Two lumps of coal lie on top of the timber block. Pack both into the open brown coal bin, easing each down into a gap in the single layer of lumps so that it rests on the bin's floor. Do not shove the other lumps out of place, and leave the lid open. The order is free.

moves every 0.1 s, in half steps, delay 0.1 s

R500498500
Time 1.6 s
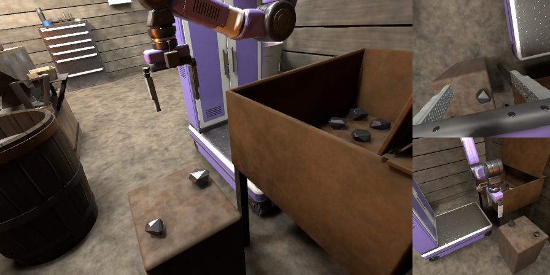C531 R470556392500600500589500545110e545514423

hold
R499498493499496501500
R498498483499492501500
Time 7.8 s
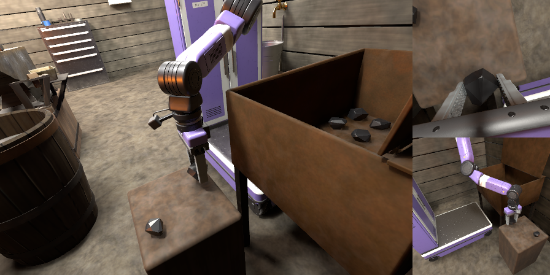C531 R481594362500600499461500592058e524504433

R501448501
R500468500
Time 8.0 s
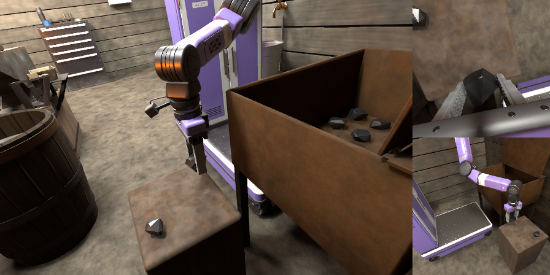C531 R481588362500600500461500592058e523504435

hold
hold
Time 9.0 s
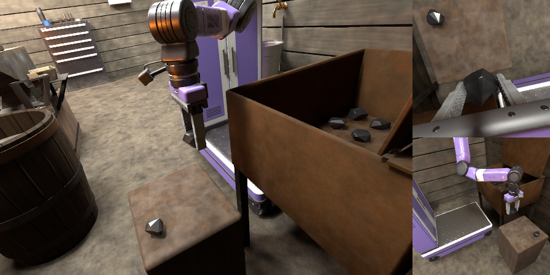C531 R484566362500600500452500588058e520502440

R535394503501468499500e455462524
R541398507501464499500e437442529
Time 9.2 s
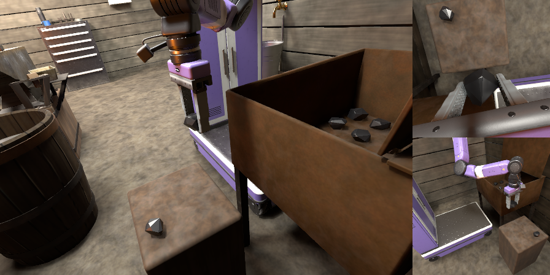C531 R488554363499600500442500581058e516499442

R545408508501462499500e430430530
R552420510500462497500e432424529
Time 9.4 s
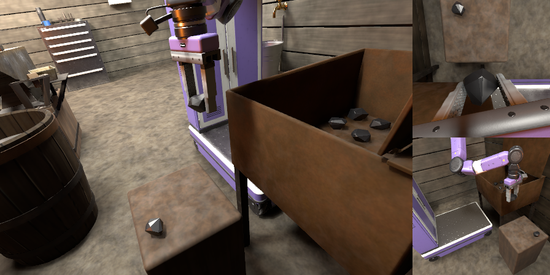C531 R492544363499600500431499572058e508491446

R557434513500464497500e439424525
R563448516500464497500e451430520
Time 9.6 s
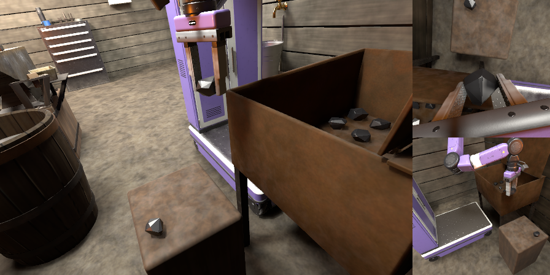C531 R499537365499600499421499562058e502483449

R570466521501462499500e459436517
R577480523501462499500e467442511
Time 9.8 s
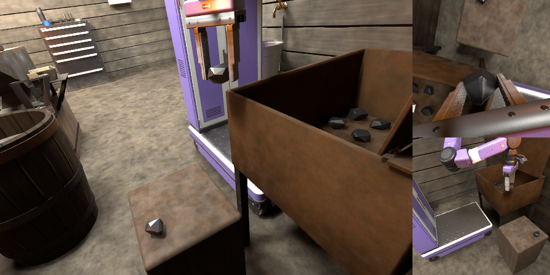C531 R506533367499600500413499550058e497476451

R581494525500462497500e480462507
R585504526500462497500e481464503
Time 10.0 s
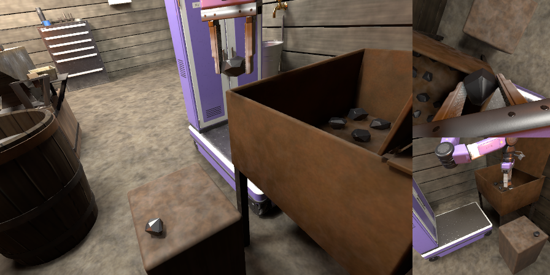C531 R515532370499600500407499537058e495471452

R588512529501464499500e487476498
R589518531501464499500
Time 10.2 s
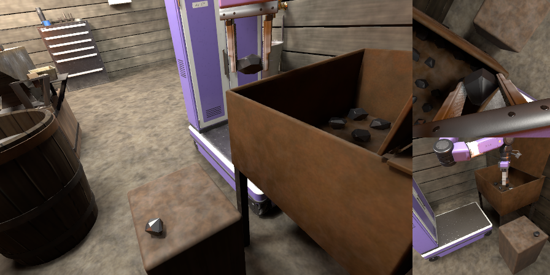C531 R524534373499600500403499523058e493468452

R592524531500462497500
R592524531499462499500
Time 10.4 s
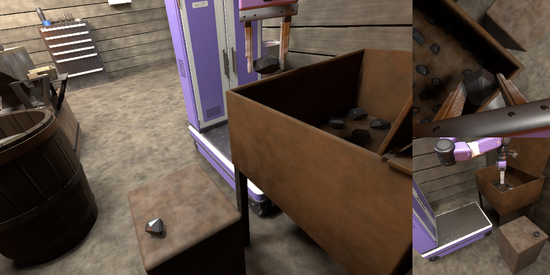C531 R532536375500600500401500512058e493469451

R593526532500464500500
R593528532501464499500e512526471
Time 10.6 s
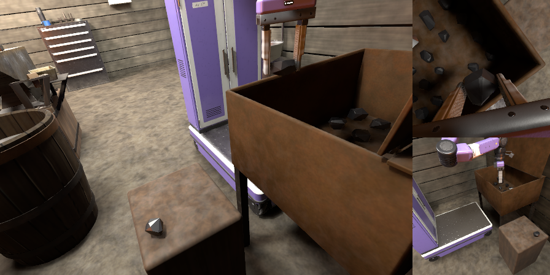C531 R545540380499600500400499494058e495471448

R594528534501464499500e515530465
R593528535500464500500e515528460
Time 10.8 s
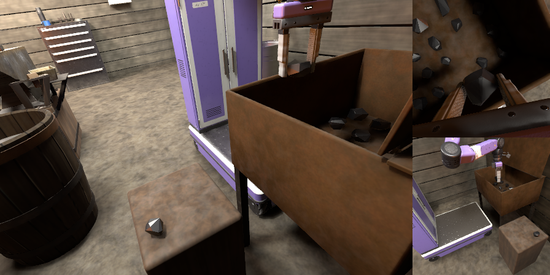C531 R555543383500600500402500480058e496475445

R590526535500464500500e520530456
R585524532500468500500e521532454
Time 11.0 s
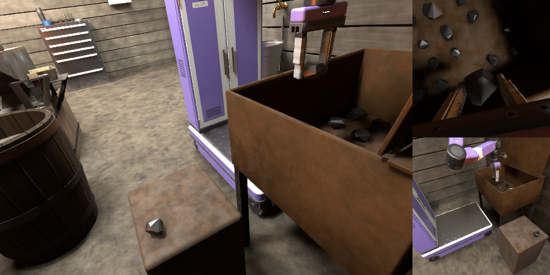C531 R565546387499600500406499467058e498478439

R566518527501476499500e519526461
R546512518501482499500e514518474
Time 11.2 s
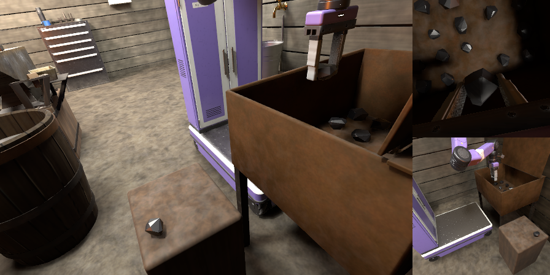C531 R573549390500600500409500458058e501481435

R522504510e505508488
R505500503499498499500
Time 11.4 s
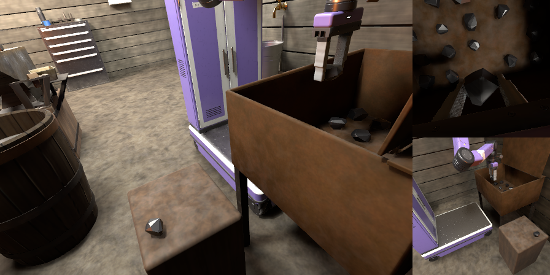C531 R576550392500600500411500454058e502483433

hold
hold
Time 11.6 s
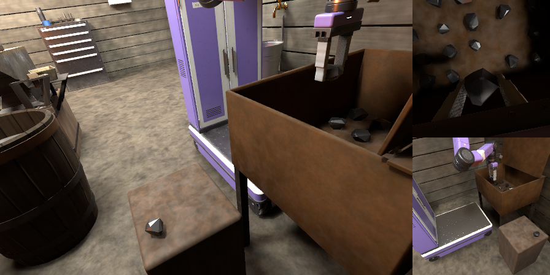C531 R576550392500600500411500454058e502482433

R499518499
R497542497e505508506
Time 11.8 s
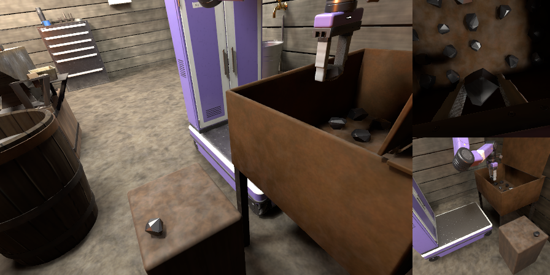C531 R576552391500600500411500454058e502482433

R497568497e509514510
R495590497e514516509
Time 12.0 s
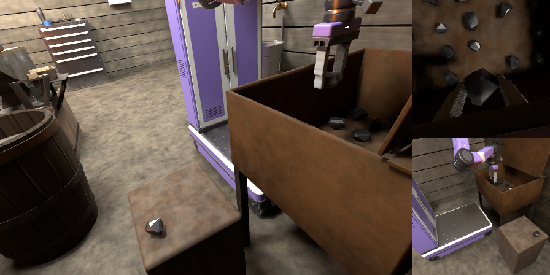C531 R576557391500600500411500454058e502483434

R495600497e516520509
R495602497e521524508
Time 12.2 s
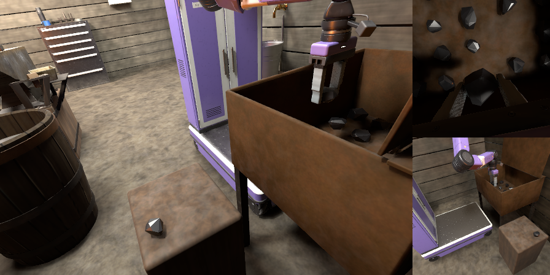C531 R575571391500600500411500454058e504486435

R496600498e522526504
R497594500e524528503
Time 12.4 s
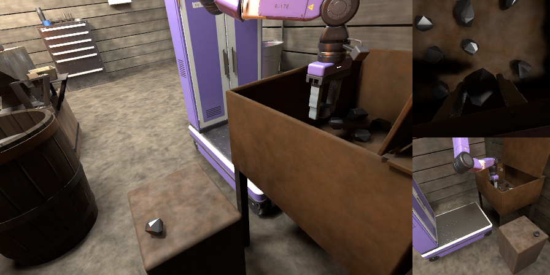C531 R574583390500600500411500454058e507489436

R500578500e524526500
R500560500e520520498
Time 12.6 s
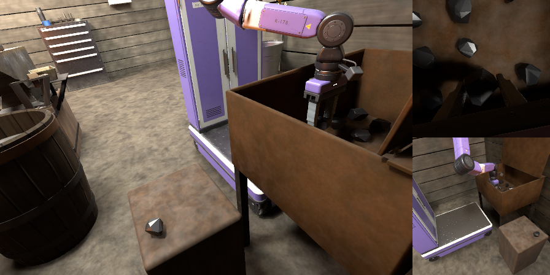C531 R574592390500600500411500454058e510492436

R500542500e514514498
R500530500e511510498
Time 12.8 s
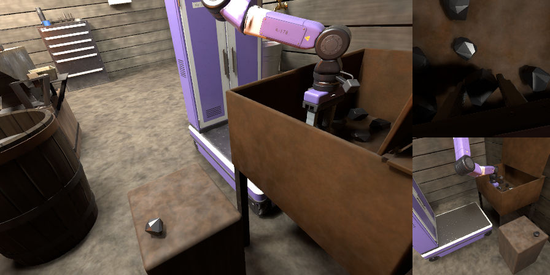C531 R574598390500600500411500454058e511494435

R500520500e510508499
R500514500
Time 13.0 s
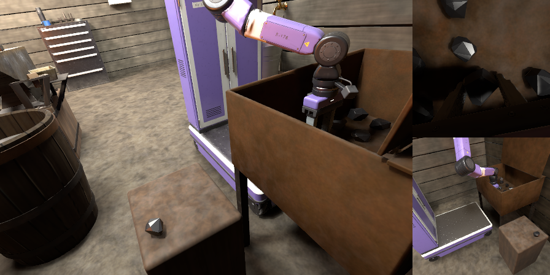C531 R574600390500600500411500454058e512494435

hold
R500502500
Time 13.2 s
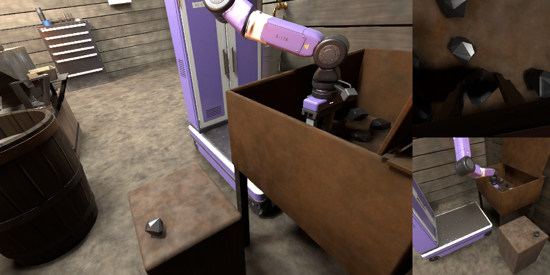C531 R574601390501600500411501454058e512495435

hold
hold
R500504500501500501516
